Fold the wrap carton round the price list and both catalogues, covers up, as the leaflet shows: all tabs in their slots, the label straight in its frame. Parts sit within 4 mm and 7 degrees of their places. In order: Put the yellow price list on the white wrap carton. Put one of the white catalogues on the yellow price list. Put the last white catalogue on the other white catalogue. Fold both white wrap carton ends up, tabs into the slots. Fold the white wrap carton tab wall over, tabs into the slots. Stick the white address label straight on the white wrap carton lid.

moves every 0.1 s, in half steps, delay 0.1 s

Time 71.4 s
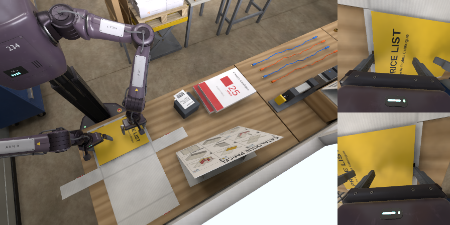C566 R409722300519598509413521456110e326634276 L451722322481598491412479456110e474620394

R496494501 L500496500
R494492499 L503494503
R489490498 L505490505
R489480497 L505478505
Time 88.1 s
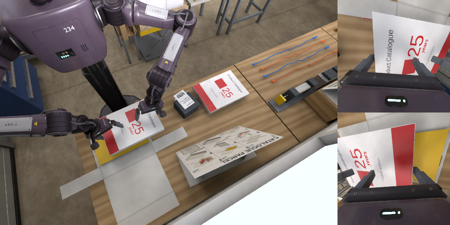C566 R428694309529595515415532457110e336623294 L471693331472595486416469456110e517615409

B498466499
B498472500
B499477500
B499483500
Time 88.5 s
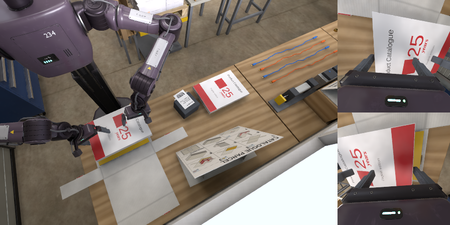C566 R414694302529595515415532457110e321623287 L457693324472595486416469456110e502615402

B500489500
L475490490 B500494500
hold
hold
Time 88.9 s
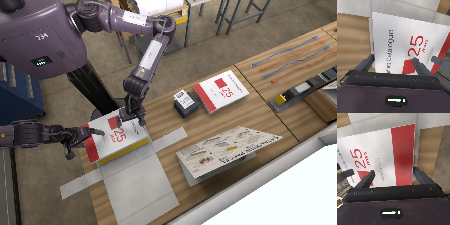C566 R409694300529595515415532457110e316623285 L452692322472595486416469456110e497615400

hold
hold
hold
hold
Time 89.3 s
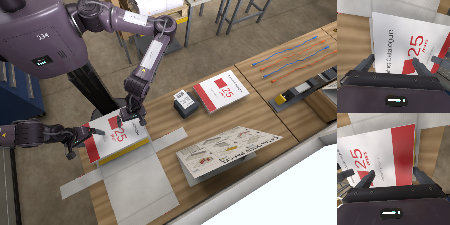C566 R409694300528595514415532457110e316623285 L452693322472595486416468456110e497615400

R522490515 L470492487
R522494515 L472498488
R522502515 L472504488
R522508513 L472510488
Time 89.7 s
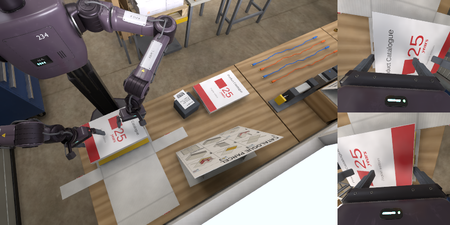C566 R409694300529595515415532457110e316624285 L452693322471595486416468457110e497616400

R520512514 L472514488
R520512514 L472514488
R520512514 L472514488
R520512514 L472514488
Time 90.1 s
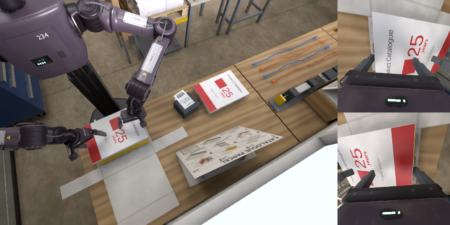C566 R409699300529595515416533457110e316626286 L452698322471595486416468457110e497617400

R520512514 L473514490
R522510513 L473514490
R520512514 L472514488
R520512514 L472514488
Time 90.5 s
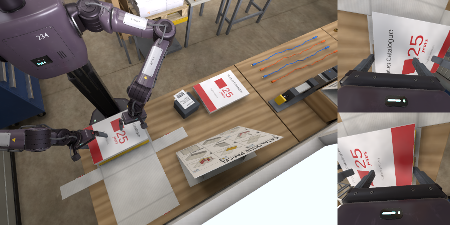C566 R409705300529594515416533457110e315628287 L452704322471595486416468457110e496620400

R520512514 L472514488
R522510513 L470514489
R522510515 L470514489
R522512515 L472512488
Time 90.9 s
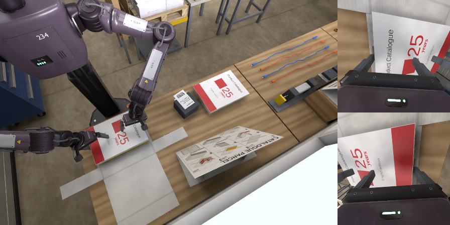C566 R409710300529594515416533457110e315631287 L452709322471595486416468457110e496622399

R522508515 L472510488
R522502515 L470506489
R522496513 L472498486
L472492486
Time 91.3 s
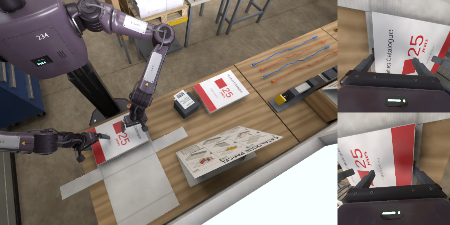C566 R408715300529595515416533457110e316633288 L451714322471595486416468457110e495624398

hold
hold
hold
R517488512 L475488490
R515488511 L479490491
